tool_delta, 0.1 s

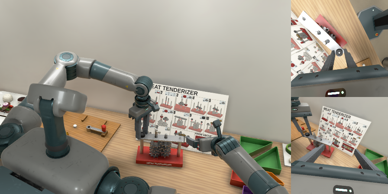R 270 941 1074, -14 54 83, 99 0 17, 128. L 8 1020 1189, 0 100 0, -66 0 -75, 38. Base. Camera 1169, 1 57 82, 100 -2 0

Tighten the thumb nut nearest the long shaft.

R500500500 L500500499500500492500 B500500500
